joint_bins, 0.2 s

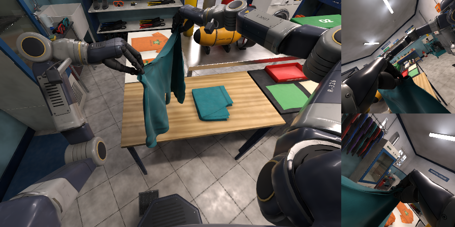R joints 41 103 -103 53 -3 37 105, 713 -187 1336, 45 46 -77, 53 55 64, 0, tips 14 41 125, 22 52 126, 4 51 126, -13 47 122, -27 49 109. L joints -2 54 5 86 80 -103 -41, 467 -13 1338, 0 -64 -77, 0 77 -64, 0, tips 14 -40 125, 22 -52 126, 3 -50 126, -12 -47 122, -28 -49 109. Torso joints 749. Base. Camera 92 -32 1603, 59 -12 -80, -22 -98 -1

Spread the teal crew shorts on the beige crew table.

128 128 128 128 128 128 128 0 128 128 128 128 128 128 128 128 128 128 128 128 128 128 128 128 128 128 128 128 128 128 0 128 128 128 128 128 128 128 128 128 128 128 128 128 128 128 128 128 128 128
